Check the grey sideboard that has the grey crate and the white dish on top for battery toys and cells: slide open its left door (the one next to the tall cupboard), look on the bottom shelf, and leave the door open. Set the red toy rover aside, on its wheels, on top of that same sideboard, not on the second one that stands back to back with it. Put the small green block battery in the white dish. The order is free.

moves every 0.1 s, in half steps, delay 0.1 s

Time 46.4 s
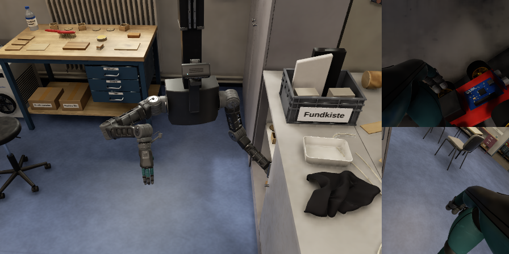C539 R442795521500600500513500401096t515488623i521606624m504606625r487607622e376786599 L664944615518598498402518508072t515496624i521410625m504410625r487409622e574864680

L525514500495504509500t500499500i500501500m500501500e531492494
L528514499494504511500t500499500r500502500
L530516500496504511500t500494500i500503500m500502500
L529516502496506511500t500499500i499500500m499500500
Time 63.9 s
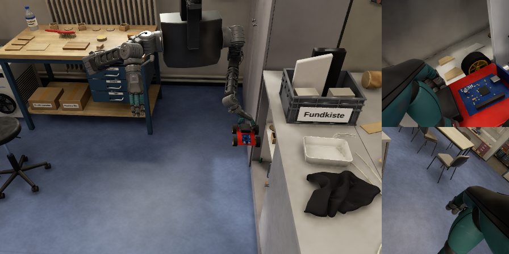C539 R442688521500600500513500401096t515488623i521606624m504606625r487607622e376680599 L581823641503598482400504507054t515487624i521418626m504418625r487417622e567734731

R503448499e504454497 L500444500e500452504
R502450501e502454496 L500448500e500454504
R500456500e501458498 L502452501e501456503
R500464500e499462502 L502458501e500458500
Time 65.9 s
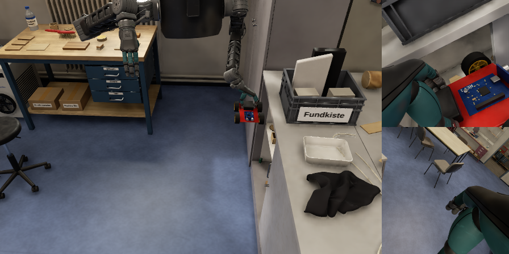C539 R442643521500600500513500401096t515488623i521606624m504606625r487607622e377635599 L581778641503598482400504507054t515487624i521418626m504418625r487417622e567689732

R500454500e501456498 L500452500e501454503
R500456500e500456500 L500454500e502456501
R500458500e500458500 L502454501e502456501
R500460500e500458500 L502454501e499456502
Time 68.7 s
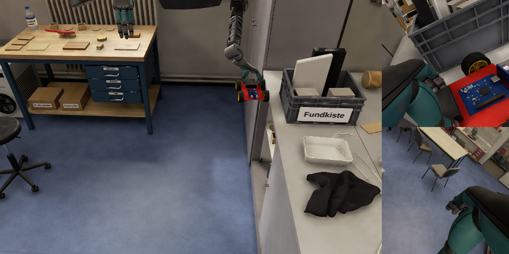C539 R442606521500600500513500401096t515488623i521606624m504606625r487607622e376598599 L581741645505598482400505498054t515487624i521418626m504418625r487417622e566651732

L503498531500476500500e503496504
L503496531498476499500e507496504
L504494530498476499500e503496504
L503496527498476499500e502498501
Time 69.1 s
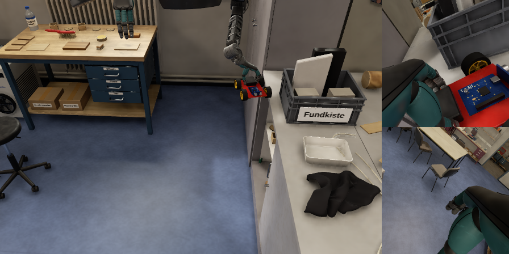C539 R442606521500600500513500401096t515488623i521606624m504606625r487607622e376598599 L582741651508598483402505480054t515487624i521418626m504418625r487417622e567650732

L503498527498476499500e509498500
L506496531500476500500e501496503
L505494532500476500500e490494506
L502496533500476500500e495494504
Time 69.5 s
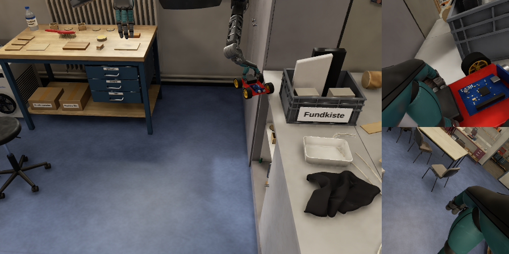C539 R442606521500600500513500401096t515488623i521606624m504606625r487607622e376598599 L583741657511598485407505463054t515487624i521418626m504418625r487417622e567650733

L503496531498476499500e508494502
L504496530498476499500e501494503
L505496528498476499500
L507496529500476500500
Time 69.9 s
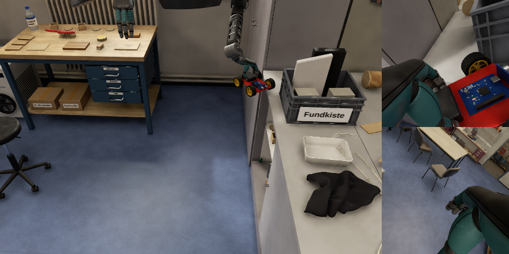C539 R442606521500600500513500401096t515488623i521606624m504606625r487607622e376597599 L584741664514598486415505447054t515487624i521418626m504418625r487417622e567649734

L510496528500476500500e498496504
L510498528501476498500e516498500
L511498526499478497500e509498500
L511498526498478499500
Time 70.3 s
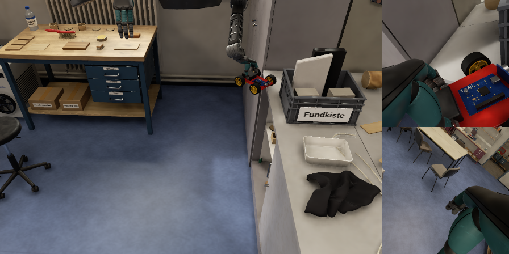C539 R442606521500600500513500401096t515488623i521606624m504606625r487607622e376597599 L586741670517598489426506433054t515487624i521418626m504418625r487417622e566648734

L511496529500476500500
L513494530500476500500
L514494528500476500500
L517496528500476500500
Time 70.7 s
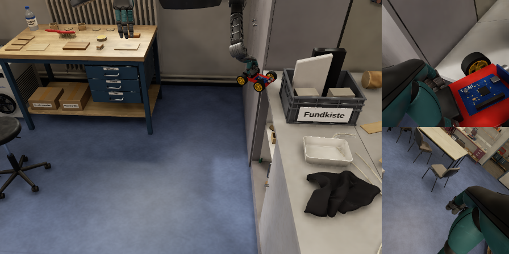C539 R442606521500600500513500401096t515488623i521606624m504606625r487607622e376598599 L588741676518598492438505422054t515487624i521418626m504418625r487417622e563647735

L518496526499476497500
L516498529499476497500e487496502
L515498531500476500500e490496501
L516496529500476500500e490498501
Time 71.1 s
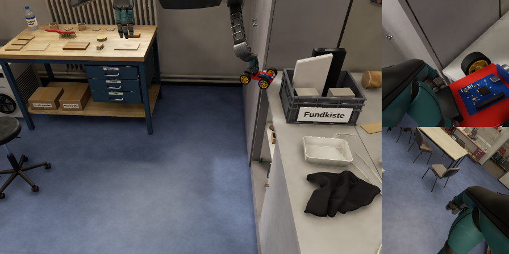C539 R442606521500600500513500401096t515488623i521606624m504606625r487607622e376597599 L592741682520598495453505412054t515487624i521418626m504418625r487417622e560646736

L521496523501476498500
L529496518501478498500
L539498512498480499500
L546498512498480499500
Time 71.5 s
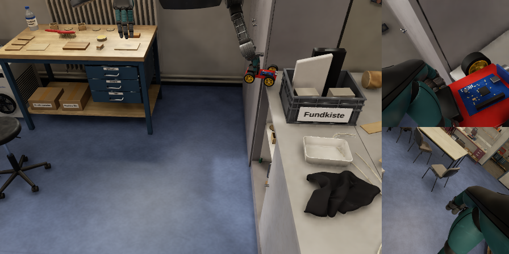C539 R442606521500600500513500401096t515488623i521606624m504606625r487607622e376598599 L597741687520598499469505405054t515487624i521418626m504418625r487417622e558647736

L557498504501480498500
L564498501501480498500e523522479
L563498498500482500500e527520480
L554498502500486500500e523516483
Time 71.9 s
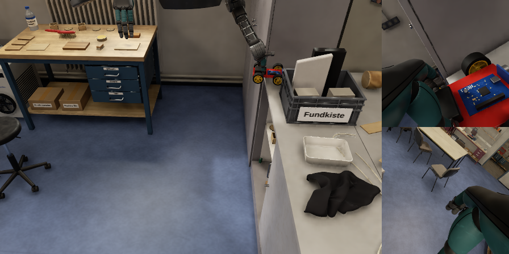C539 R442606521500600500513500401096t515488623i521606624m504606625r487607622e376597599 L609742688520598502483505402054t515487624i521418626m504418625r487417622e560651732

L538498501501490498500
L524496502499494497500
L511496501
L504496500
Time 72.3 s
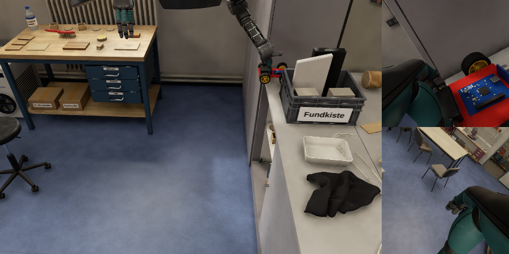C539 R442606521500600500513500401096t515488623i521606624m504606625r487607622e376597599 L616742688520598503490505401054t515487624i521418626m504418625r487417622e564654729

hold
hold
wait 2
L499498502
hold
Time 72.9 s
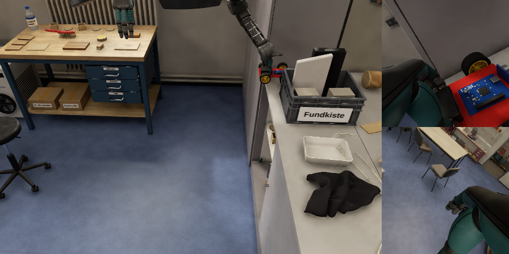C539 R442606521500600500513500401096t515488623i521606624m504606625r487607622e376597599 L616742688520598503489505401054t515487624i521418626m504418625r487417622e564654729

hold
L500496500
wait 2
L507496499
L514498499
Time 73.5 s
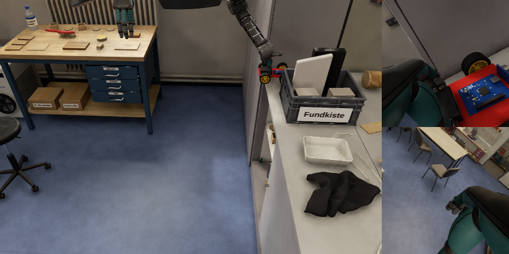C539 R442606521500600500513500401096t515488623i521606624m504606625r487607622e376597599 L616742688520598503489505401054t515487624i521418626m504418625r487417622e564654730

L527500497
L538502498
L551500498t503465491m500510499
L558498498e537506486
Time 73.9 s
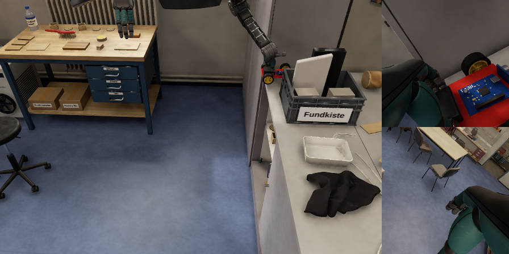C539 R442606521500600500513500401096t515488623i521606624m504606625r487607622e376597599 L622743688520598503489505401054t515487624i521418626m504418625r487417622e566655728

L564500496e542508482
L566500496501500498500e541508479
L564502496e539510476
L562504495e536508476
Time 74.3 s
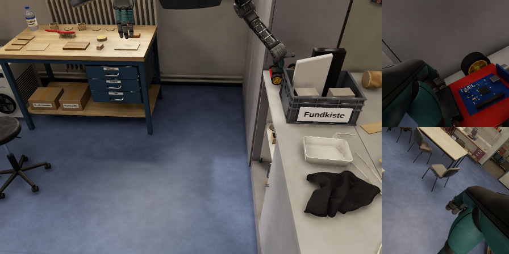C539 R442606521500600500513500401096t515488623i521606624m504606625r487607622e376597599 L636744687520598503490505401054t516487624i521418626m504418625r487418622e574657724

L555504496500500500500e533508477
L548500497e528506481
L536498497e521504487
L523498496e514502492
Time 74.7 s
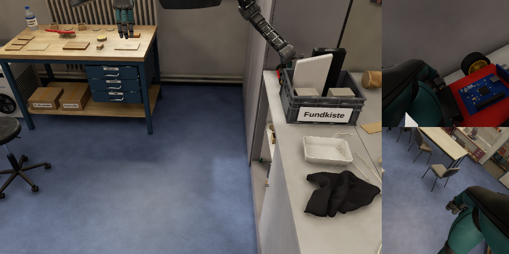C539 R442606521500600500513500401096t515488623i521606624m504606625r487607622e376597599 L647745686519598503490506401054t516487624i521418626m504418625r487418622e581658719

L511496497
hold
hold
hold
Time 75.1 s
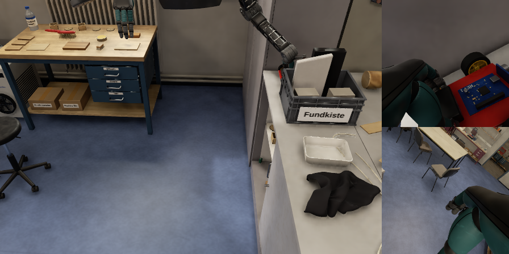C539 R442606521500600500513500401096t515488623i521606624m504606625r487607622e376598599 L649745686519598503490506401054t516487624i521418626m504418625r487418622e583658718

L500498500
L500500500t501465491
L500502500
L501502498
L500504500
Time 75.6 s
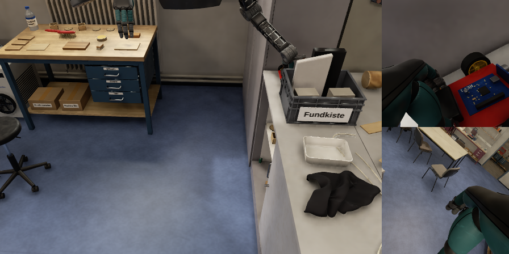C539 R442606521500600500513500401096t515488623i521606624m504606625r487607622e376598599 L648746686520598503490505401054t515487624i521418626m504418625r487418622e583659718

L500506500
L502506501
L502502501
L502500501
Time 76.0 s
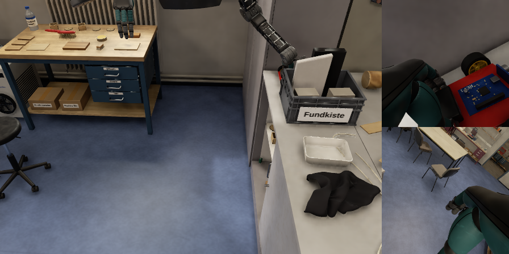C539 R442606521500600500513500401096t515488623i521606624m504606625r487607622e376598599 L648748686520598503490506401054t515487624i521418626m504418625r487417622e583659717

hold
hold
hold
L500500500t500482497i500510499m500505499r500503500
Lt500499500i500500501m500501500r500501500
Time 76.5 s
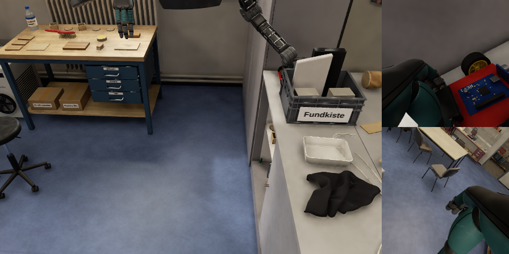C539 R442606521500600500513500401096t515488623i521606624m504606625r487607622e376598599 L649748686520598503490505401054t515487624i521418626m504418625r487417622e583659717

Lt500502500i500498500m500498500r500498500
Lt500504500i500496500m500496500r500496500
Lr500496500
L500500500r500499500
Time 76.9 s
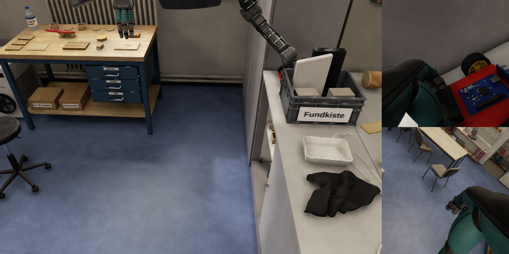C539 R442606521500600500513500401096t515488623i521606624m504606625r487607622e376597599 L649748686520598503490506401061t515490624i521415626m504415625r487415622e582660717

Lt500505500i500498500m500498500r500499500
Lt500503500i500500499m500499500
L500496500r500499499
L500490500t500499500m501500500
L499478502
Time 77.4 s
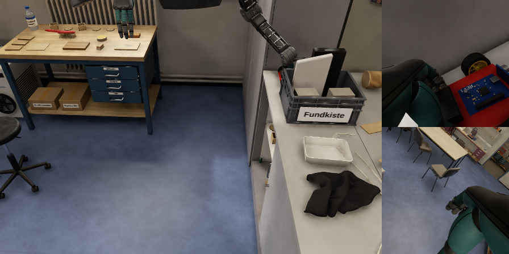C539 R442606521500600500513500401096t515488623i521606624m504606625r487607622e376598599 L649748686520598503490506401066t515494624i521414625m503413625r487413622e582659717

L497466501
L495454502
L491450500e498482524
L478458499
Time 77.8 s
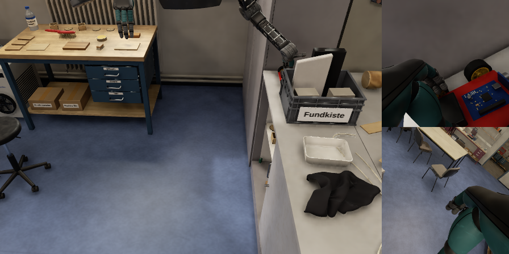C539 R442606521500600500513500401096t515488623i521606624m504606625r487607622e376598599 L648741686520598503490505401065t515494624i521414625m504413625r487413621e581658720

L462474495
L446490495
L441500495
L437502497
